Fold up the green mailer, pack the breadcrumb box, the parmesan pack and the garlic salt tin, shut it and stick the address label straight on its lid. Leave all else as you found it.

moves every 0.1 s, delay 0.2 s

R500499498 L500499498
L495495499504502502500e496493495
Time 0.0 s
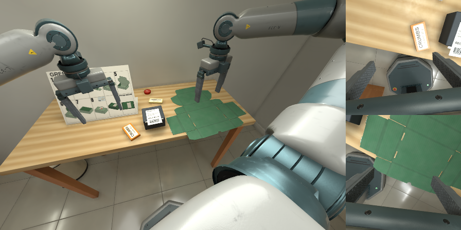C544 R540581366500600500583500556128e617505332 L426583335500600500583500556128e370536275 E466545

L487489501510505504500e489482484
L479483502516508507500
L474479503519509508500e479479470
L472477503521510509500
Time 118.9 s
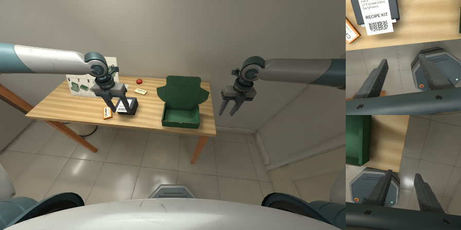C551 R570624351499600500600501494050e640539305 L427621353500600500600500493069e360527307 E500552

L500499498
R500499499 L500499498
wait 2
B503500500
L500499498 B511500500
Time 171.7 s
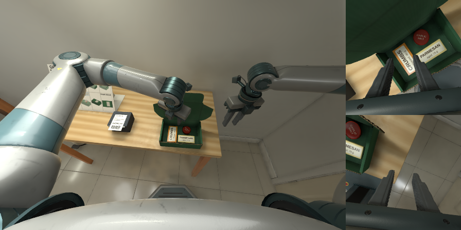C551 R567619332500600500598500518040e644539299 L499622339503597525584511447039e416553342 E500552

R491477502500477500500 L472480508494521504500
R490478503500477500500 L472480510494521504500
R491478503500477500500e493487506 L472481511494521504500
R491479504500478500500 L472481511494521504500
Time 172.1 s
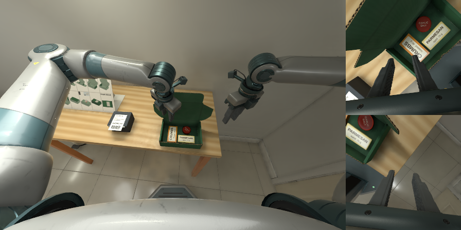C551 R565612333500600500591500541040e643536301 L490616341502598518569511428040e406546339 E500552

R488484508500478500500 L473481511495521503500
R485489513499478500500 L473481511495521503500
R482494518498478500500 L472482511495521503500
R481496520498479501500 L473483512495521503500
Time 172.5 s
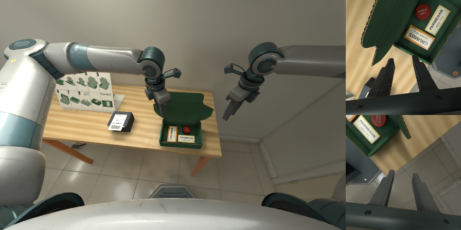C551 R561606335500600500577500564040e640532304 L481609345502599511548508413040e395541335 E500552

R481497521498479501500 L479487515494522503500
R481497520499479501500 L488492519494523502500e497497498
R482497520499479501500 L495496522494524501500
R482498520499479501500 L498498525494524501500
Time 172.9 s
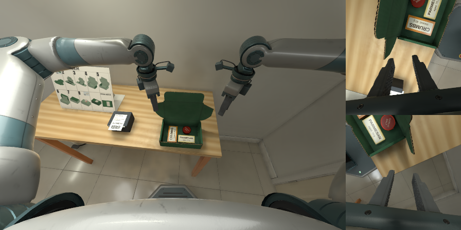C551 R557605341500600498562502578040e636531309 L475605348501600505529504404040e391540332 E500552

R482498521499479500500e478498521 L499499526494524501500
R483498520499480500500 L499499525494522501500
R487498514499485500500 L499499518496516500500
R492498508
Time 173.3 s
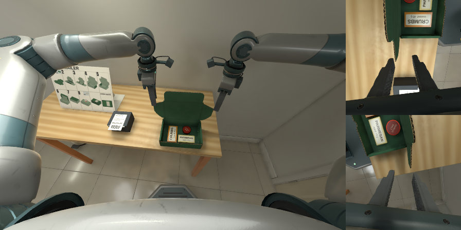C551 R551604348500600496543504590040e629532315 L474604356500600498504498400040e392540333 E500552

L499499503500504500500
hold
L500499499
hold
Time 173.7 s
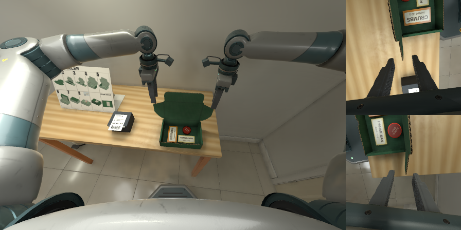C551 R549605351500600495533505594040e625531318 L474605360499600495493495400040e394541334 E500552

hold
hold
hold
R499499498
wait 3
